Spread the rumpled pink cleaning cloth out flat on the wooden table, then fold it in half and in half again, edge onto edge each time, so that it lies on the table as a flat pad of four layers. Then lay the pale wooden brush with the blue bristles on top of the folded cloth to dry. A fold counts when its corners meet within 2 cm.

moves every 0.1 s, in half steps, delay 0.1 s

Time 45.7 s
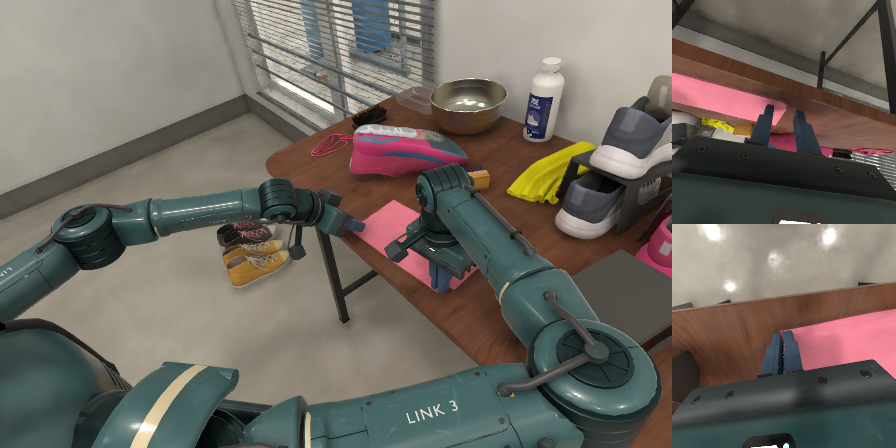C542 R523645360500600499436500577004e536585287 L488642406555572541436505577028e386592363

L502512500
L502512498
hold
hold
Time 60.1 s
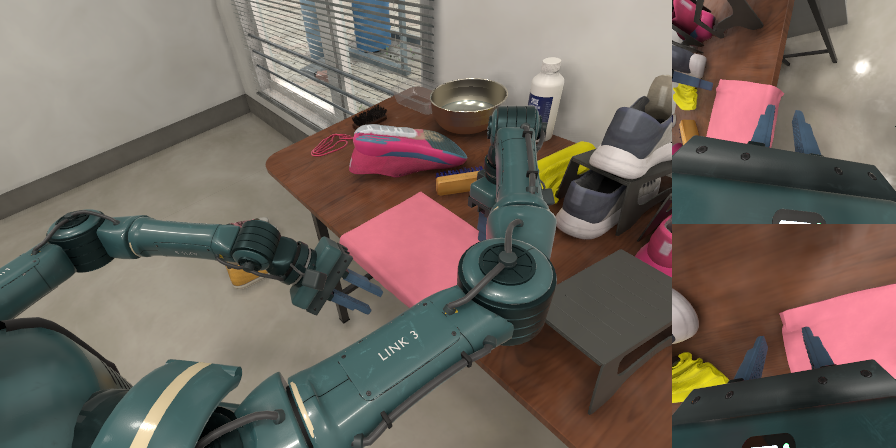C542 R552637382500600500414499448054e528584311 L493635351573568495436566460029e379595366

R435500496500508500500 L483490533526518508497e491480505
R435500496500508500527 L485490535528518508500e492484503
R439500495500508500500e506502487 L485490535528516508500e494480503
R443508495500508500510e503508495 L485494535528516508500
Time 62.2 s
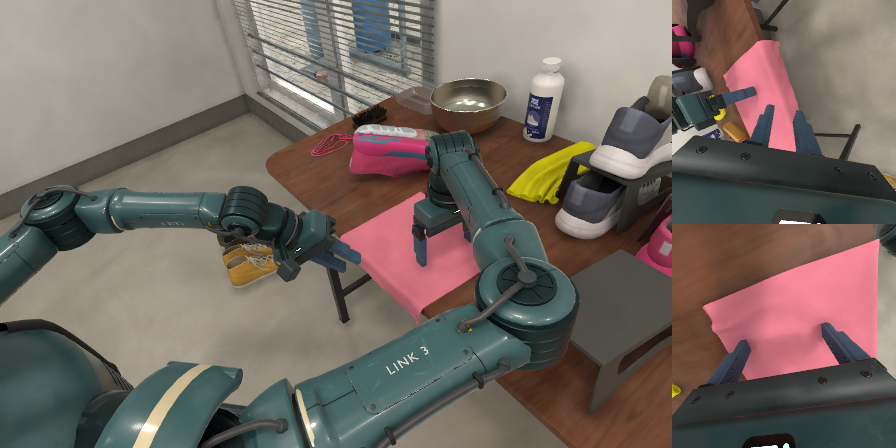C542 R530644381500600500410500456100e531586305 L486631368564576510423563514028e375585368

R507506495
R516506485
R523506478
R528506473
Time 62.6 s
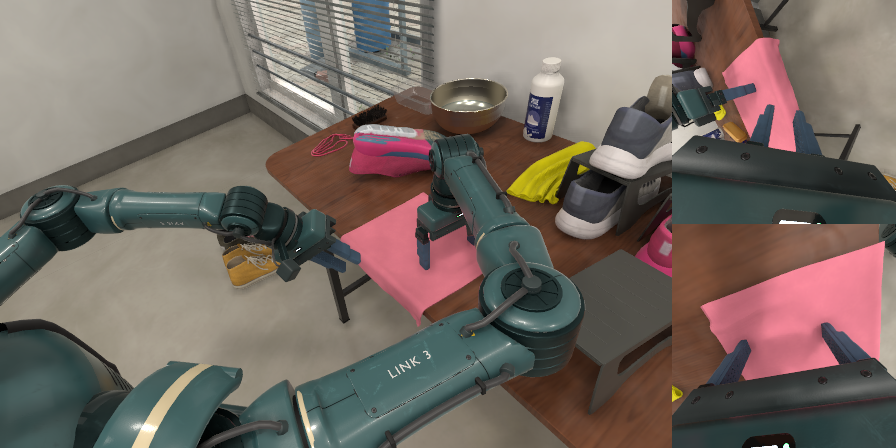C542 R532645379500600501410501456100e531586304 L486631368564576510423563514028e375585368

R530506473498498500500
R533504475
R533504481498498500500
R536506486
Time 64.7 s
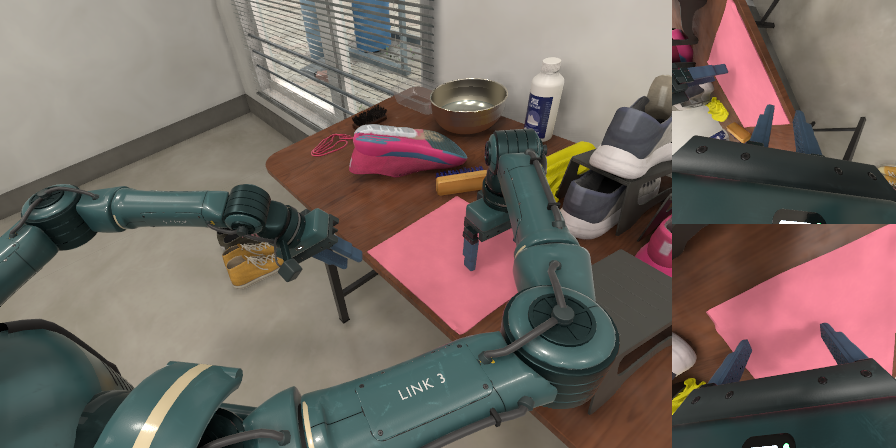C542 R549639371501600504407502462092e534586296 L487631370563577513423560522028e376585367

R476488475508534501493 L507502517519512505500
R473496472508534501500 L507502517519512505500
R475500471508534499493 L507504517519512505500
R475498471508536499500 L507504517519512505500
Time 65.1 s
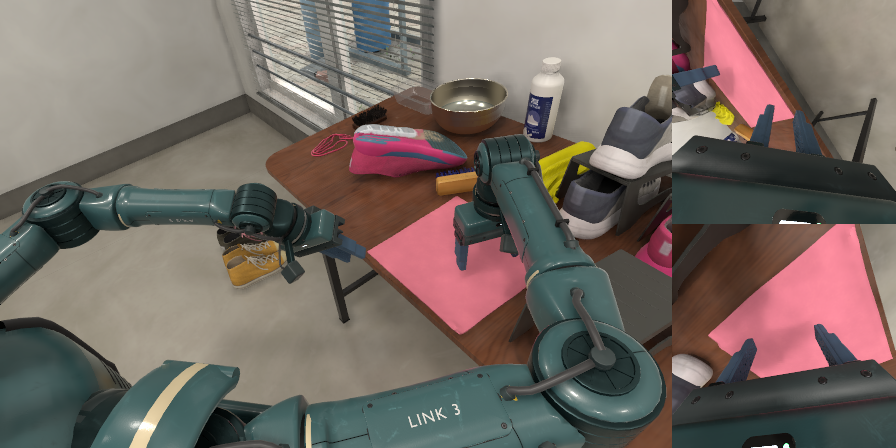C542 R544636366503599510401504487077e536585286 L488631374561577518423552537028e379583366

R475498471508534501492 L507504517519512503500
R475500469508534501500 L507504517519512503500
R475500469508536501493 L507502517519512505500
R475498471508534501500 L509502517519512505500
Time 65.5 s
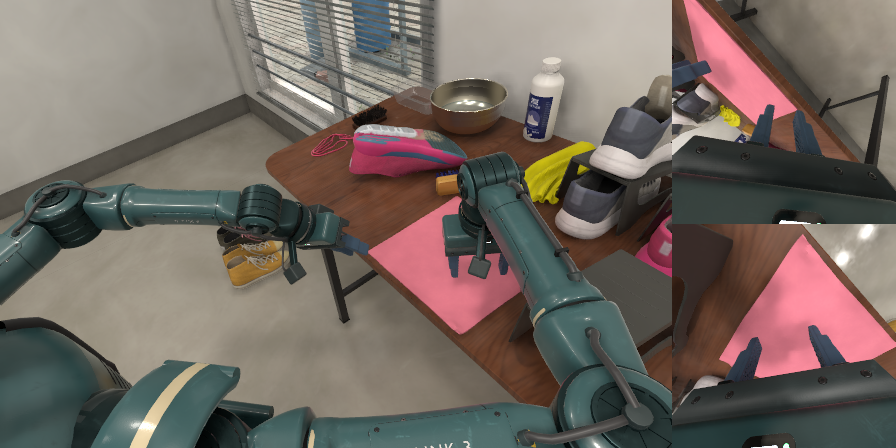C542 R538636359507599515401505513062e537586277 L490632377561576523426544551028e381582365

R473498472508534501492 L509504517519512505500
R473498472508534499500 L507504517517512505500
R475498471508536499493 L506502515517512505500
R475498471508534499500 L507502517519512505500
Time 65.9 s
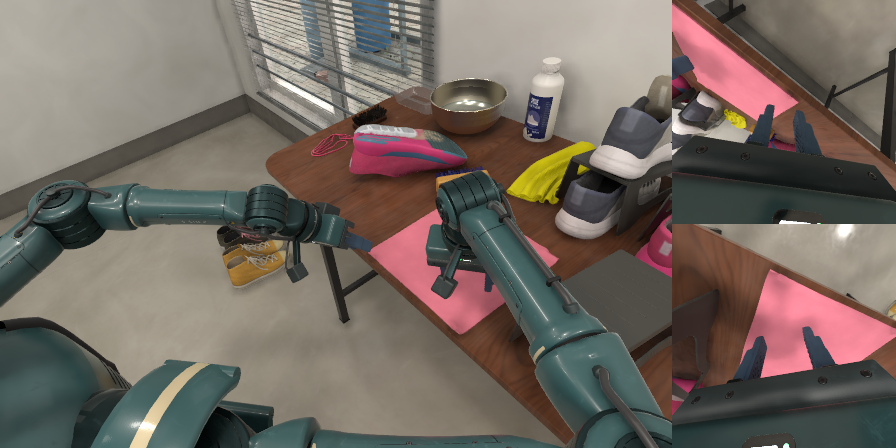C542 R533635353512597520408504538047e537586269 L491633381560575528430533563028e383582364

R475500471508534501492 L507502517519512505500
R475500471510534500500 L507504517519512505500
R477500471510536500493 L506504515519512503500
R484502472508536499500 L506506513519512503500
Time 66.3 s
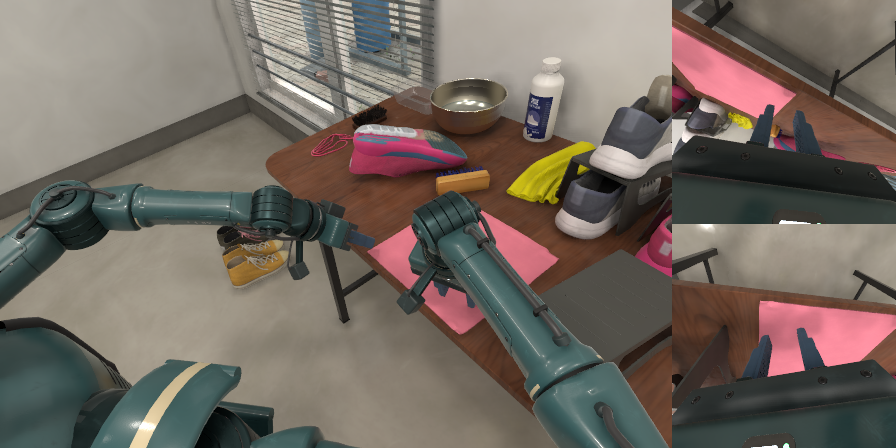C542 R527635347518596523420500561032e537587263 L493634385560573533435521573028e385581363

R492508473506532499500 L504508516517512505500
R504520471506528501500 L506514515515510506500
R515528469506524501500 L506522511513508504500
R522528474506520499500 L505522509510506502500
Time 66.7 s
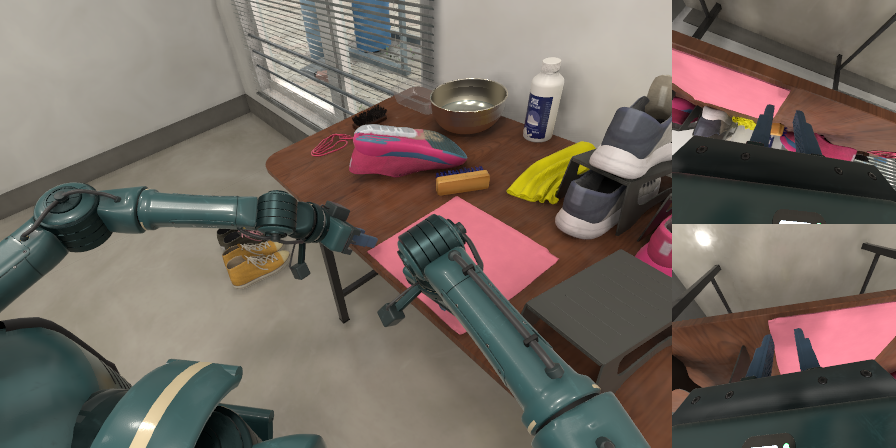C542 R526638341523594524437496577029e536587257 L494636388561570537441510580028e387582362

R519524481504514499503 L503516508508506501500
R513514490502508500500e494506487 L503508504
R503504495500502500496e497506496
R500500500e498502500 L500500500
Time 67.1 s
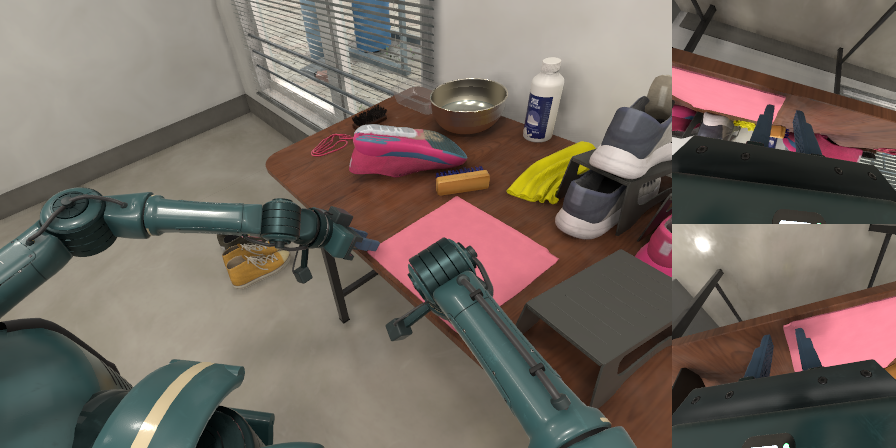C542 R530642338526594524444494582032e534588252 L495639389562569538443505582028e388584362

Re498500500
hold
hold
hold
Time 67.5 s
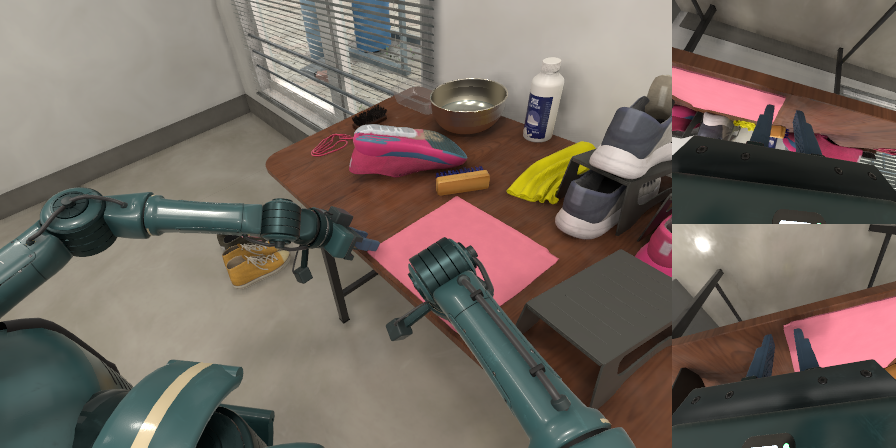C542 R530642338526594524443495582028e534588251 L495639389562569538443505582028e388584362

R502502502 L502502500
R505506503 L506508497
R505510503498502500500 L508514497
R503512504 L506516497
R500510502500500500500 L504516497
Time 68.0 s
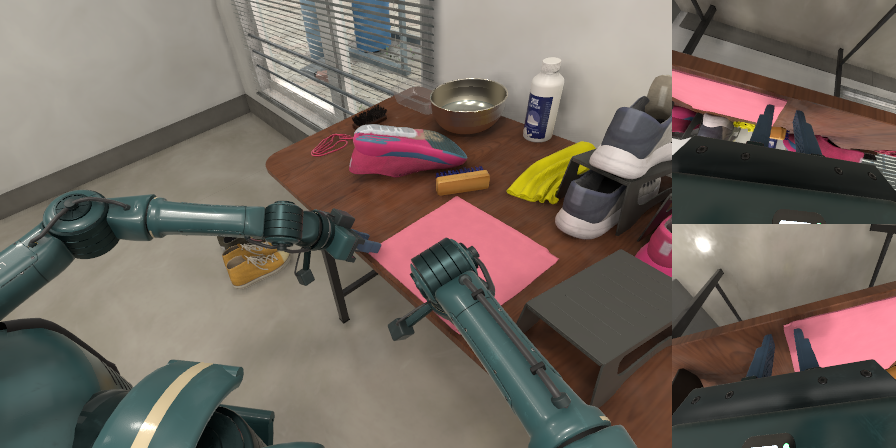C542 R531643338526594523444495583028e534588252 L496641389562569538443506582028e389585361

R500508502 L502512498
L500512498
R500506502 L500512498500500502500
L502510498
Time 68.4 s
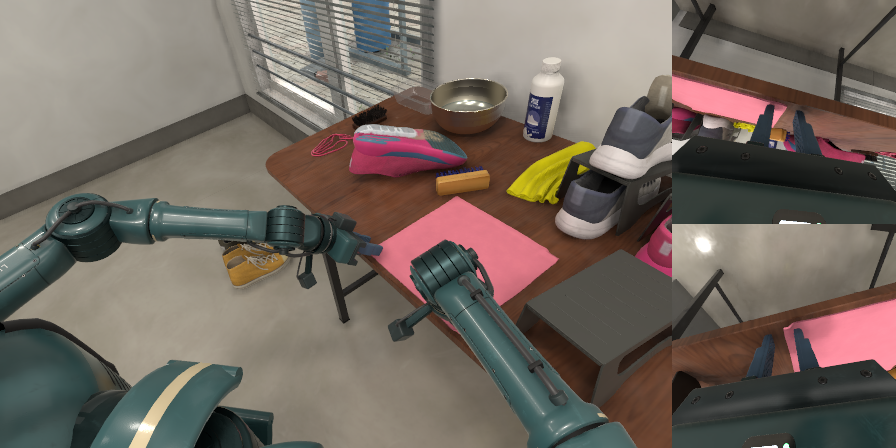C542 R531644338526594523444495583028e534588253 L496642388562568538443505582028e389586361

hold
hold
R498506502500500502494 L500510498498502502495
R497506505 L499510494
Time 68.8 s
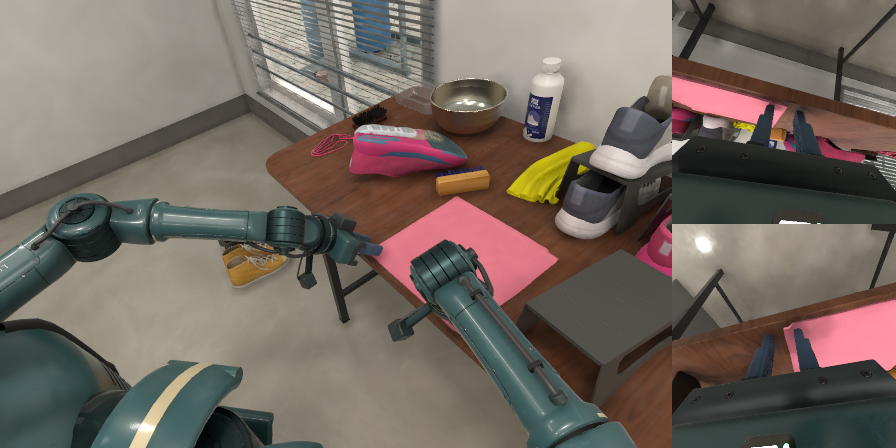C542 R531644338526594523444495583028e534588253 L496642388562568539443505582027e389586361

R497506505500498502490 L499510496499500504493
R497506505 L499510494
R498506502498500500495 L499510496498500502495
R497506505 L501510496498500502500
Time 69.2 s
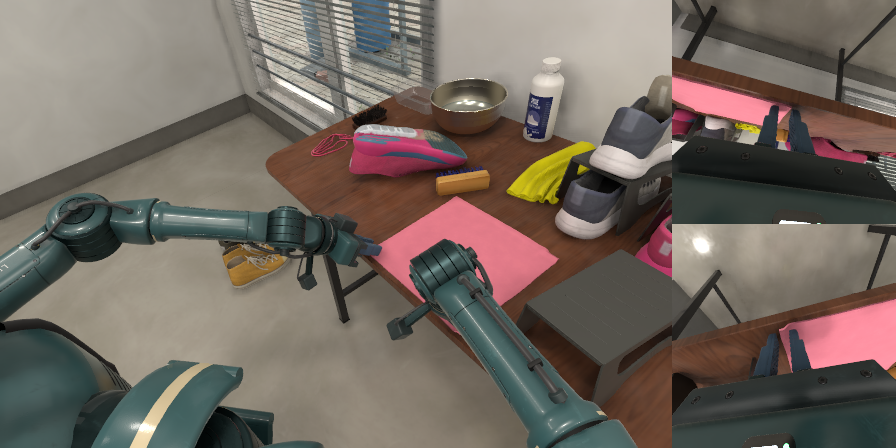C542 R530644339525594524443494582013e535588253 L497642387562569538444505583013e390586361

R497508505498500500496 L501510496498500502496
R497508505
R498506502498500500495 L500510498498500502495
R499506504 L502510498
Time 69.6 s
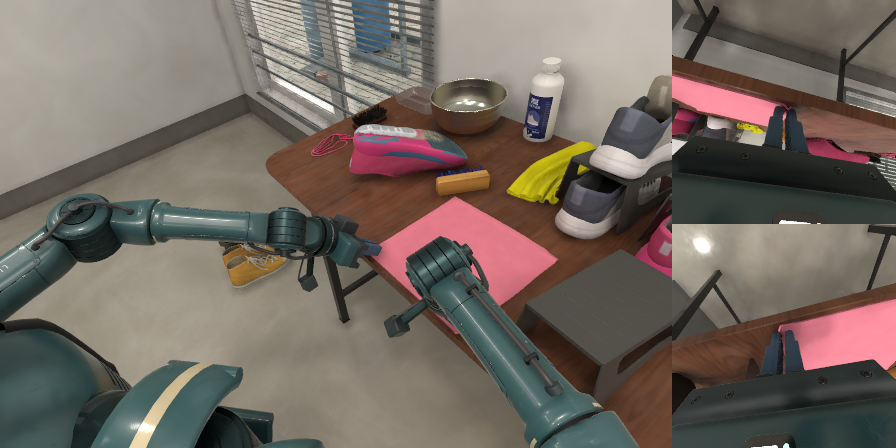C542 R529644340525594524443494582003e535588255 L497642386563568537444506583003e390586360

R498508502 L500510498501498504500
R500508502
L502510498
hold
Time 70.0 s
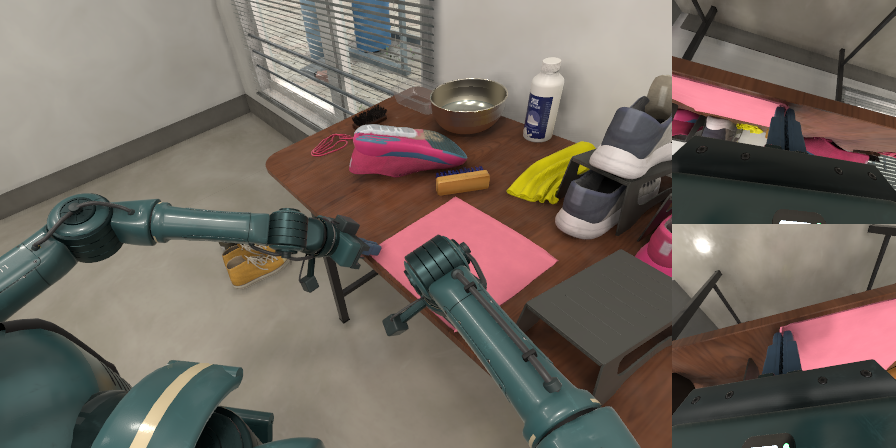C542 R529644340525594523443495582002e535588255 L497642386562569538443505582002e390586360

R500508502
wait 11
R498488500 L497492496494502501500
R496464501498500498500 L495470497492502501500
R494436499497500496500 L492440501490502500500
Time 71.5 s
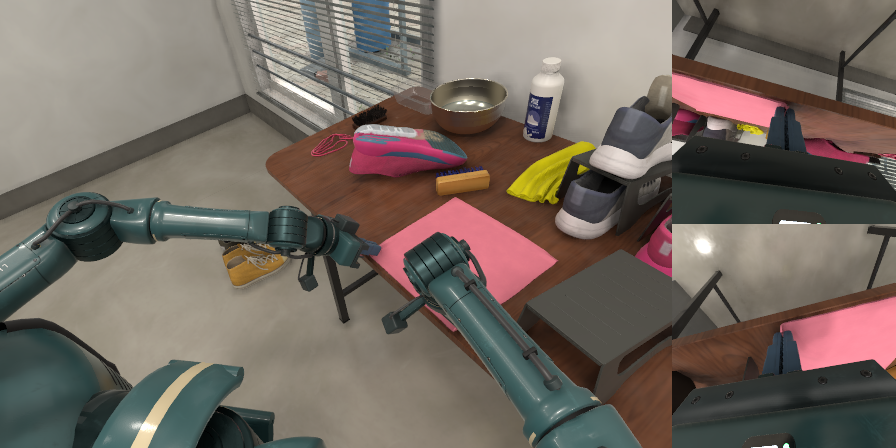C542 R528642341525594523443495582002e535588256 L497641385562570536444507583002e390585360

R492418499495500497500 L490420504488502500500
R488412504495500497500 L489414508486504500500
R485414510495502497500 L488414512486504500500
R482414515 L482414517488500504500
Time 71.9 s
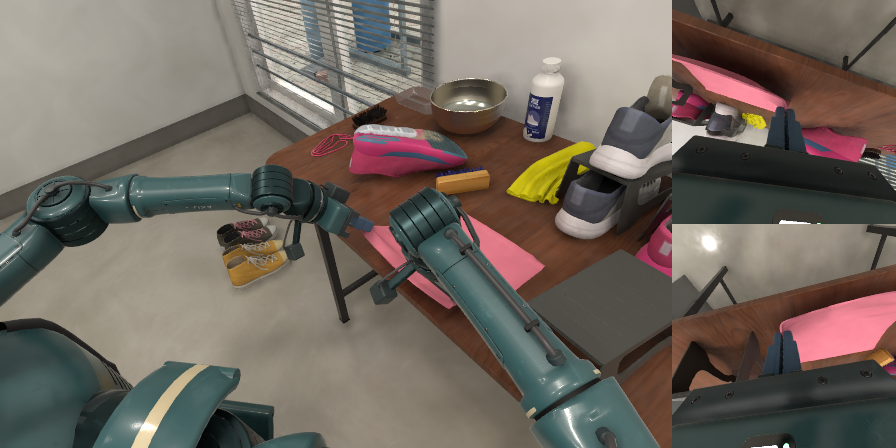C542 R526625341527594520443498582002e536587259 L495624386562573529446514583002e386579362

R479416519498500498500 L477414522493498505500
R474418526 L474416526495498507500
R470420529 L470418531497498507500
R470420531e496464565 L470420531497498507500
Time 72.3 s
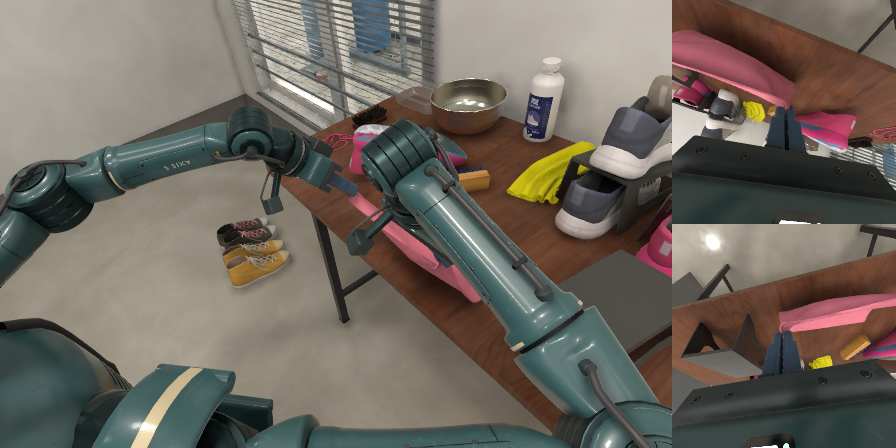C542 R521607346528594519444500583002e537584271 L490605391559577525444516582002e384571362

R470420531e493458560 L471420533497498507500
R469426533e486448557 L467426535
R467436535e481440549 L467434535498500502500
R472450531e483450535 L470450531
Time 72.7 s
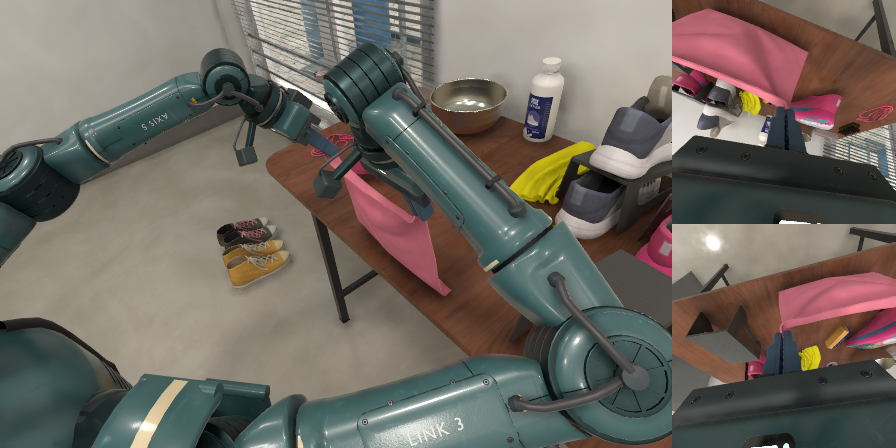C542 R514590353528594519444500583002e535575285 L483589398556580524443515581002e384564360

R479466521e487464522 L481466521
R489484510 L492484511
hold
L500500500
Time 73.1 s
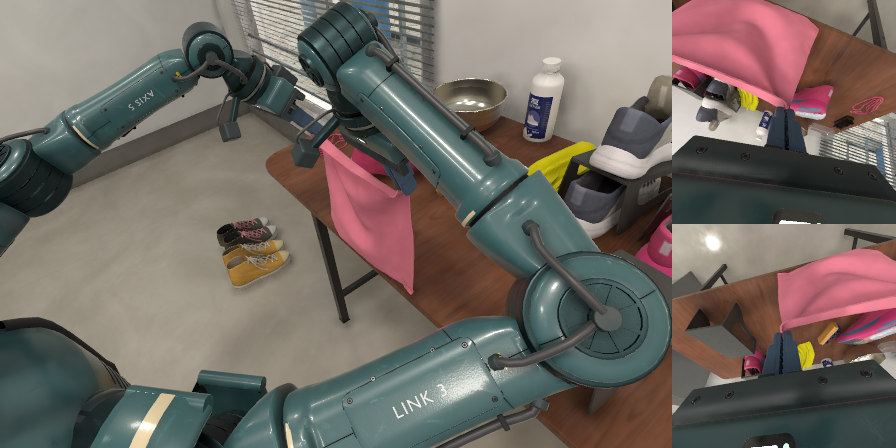C542 R511584357528594519444500583002e533566291 L479583402555580524443515581002e383561359

hold
hold
hold
hold
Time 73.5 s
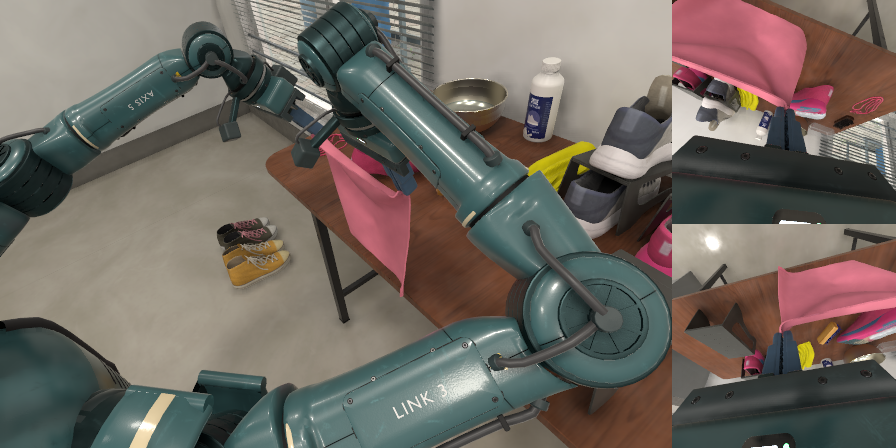C542 R511584357528594519444500583002e533566291 L479583402555580524443515581002e383561359

hold
hold
hold
hold
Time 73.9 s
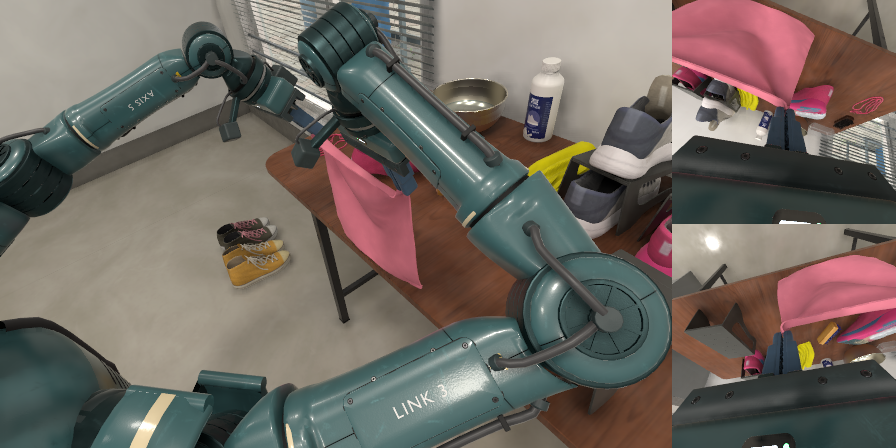C542 R511584357528594519444500583002e533566291 L479583402555580524443515581002e383561359

hold
hold
hold
hold
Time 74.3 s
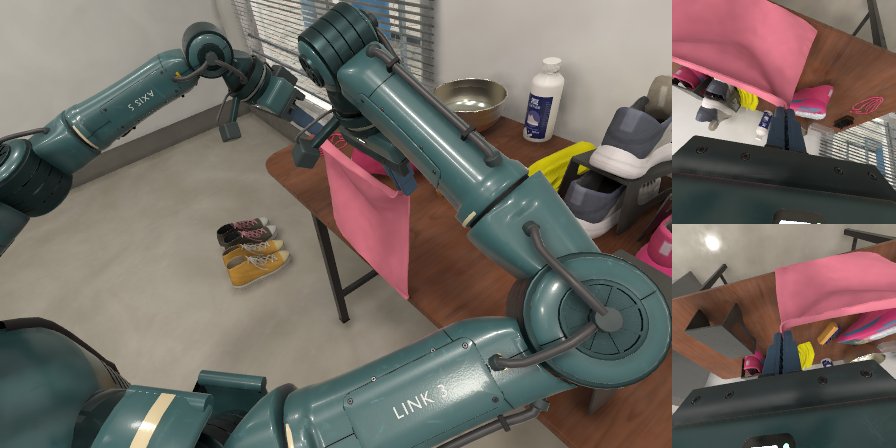C542 R511584357528594519444500583002e533567291 L479583402555580524443515581002e383561359

hold
hold
hold
hold
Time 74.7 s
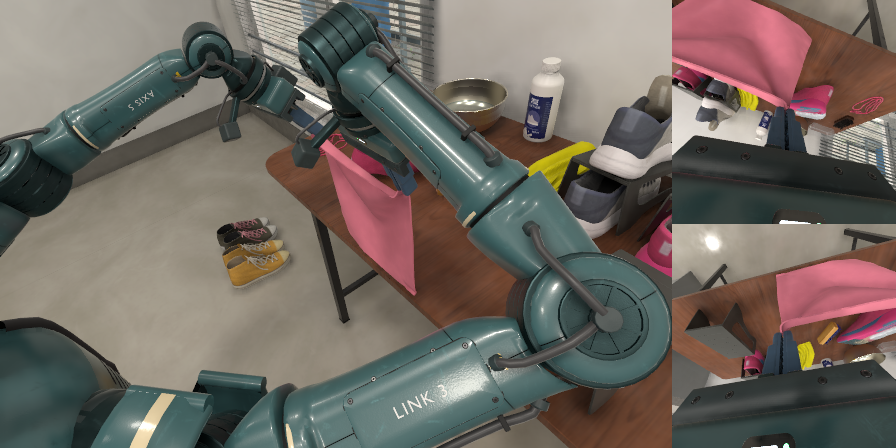C542 R511584357528594519444500583002e533567291 L479583402555580524443515581002e383561359

hold
hold
hold
hold
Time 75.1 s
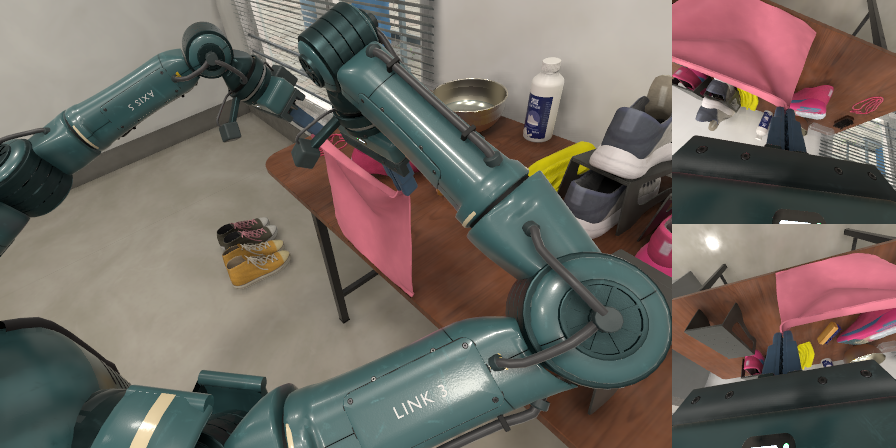C542 R511584357528594519444500583002e533567291 L479583402555580524443515581002e383561359

hold
hold
hold
hold
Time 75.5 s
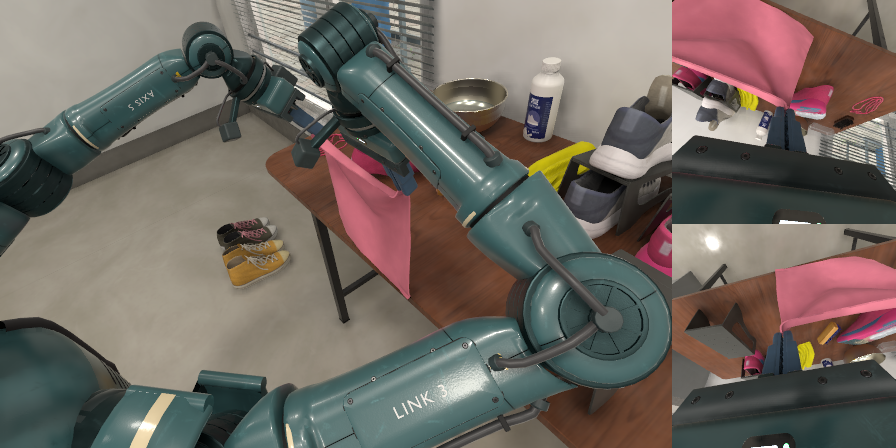C542 R511584357528594519444500583002e533567291 L479583402555580524443515581002e383561359

hold
hold
hold
hold
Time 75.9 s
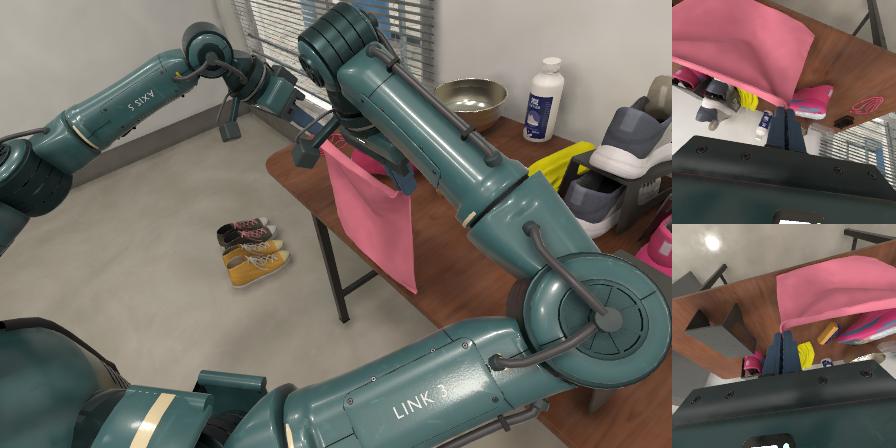C542 R511584357528594519444500583002e533567291 L479583402555580524443515581002e383561359

hold
hold
hold
hold
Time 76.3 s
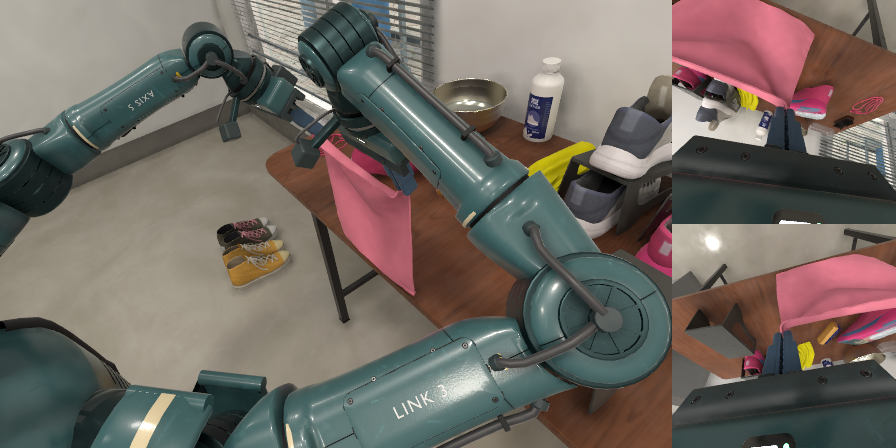C542 R511584357528594519444500583002e533567291 L479583402555580524443515581002e383561359

hold
hold
hold
hold
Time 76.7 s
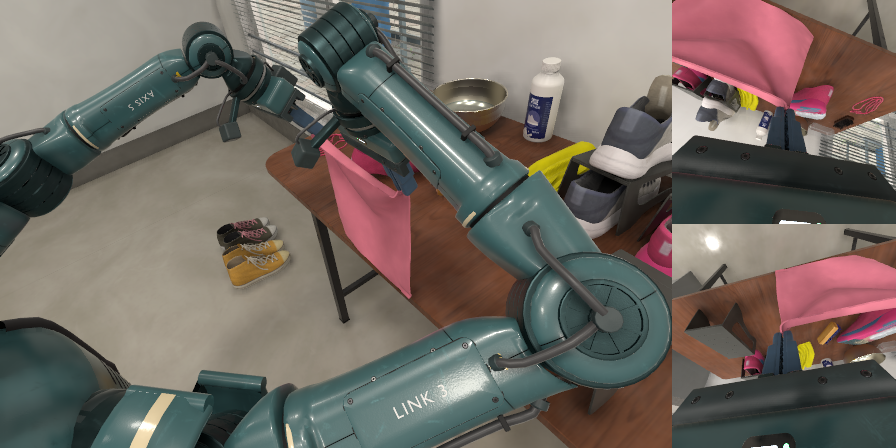C542 R511584357528594519444500583002e533567291 L479583402555580524443515581002e383561359

hold
hold
hold
hold
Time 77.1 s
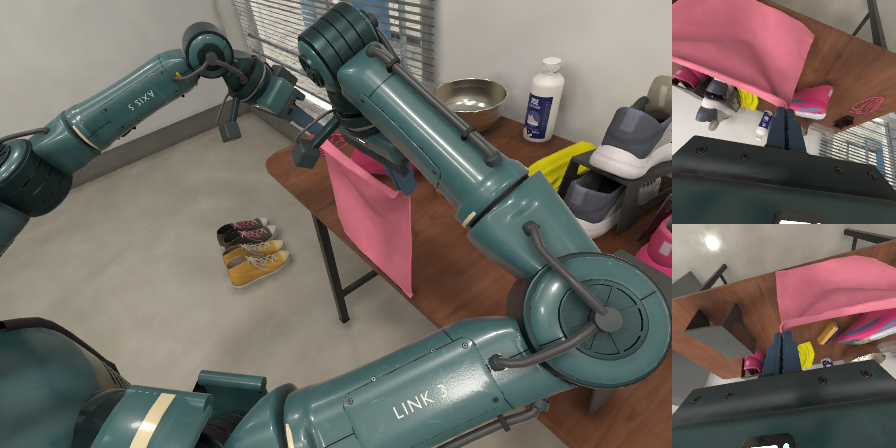C542 R511584357528594519444500583002e533567291 L479583402555580524443515581002e383561359

hold
hold
hold
hold
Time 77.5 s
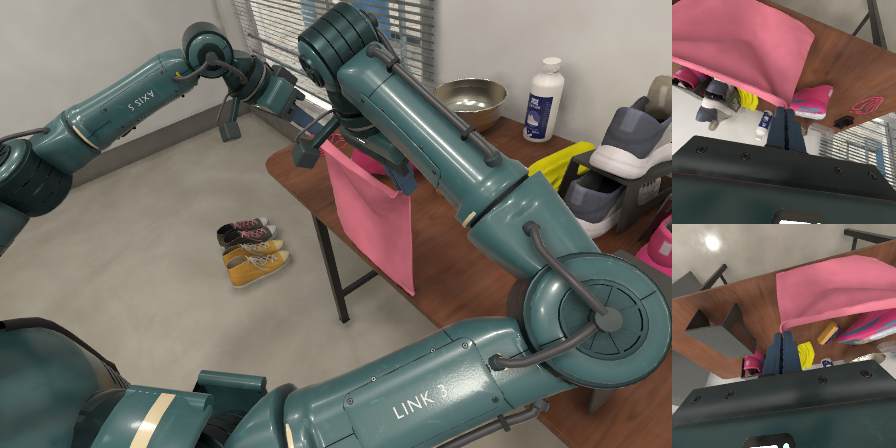C542 R511584357528594519444500583002e533567291 L479583402555580524443515581002e383561359

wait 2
R511506508500494500500e501498492 L502504500498496498500
R523510517500486500500e502498486 L502508502496494499500
R530514522500482500500 L502512502494492499500
R530514524502482500500 L504512501494490499500
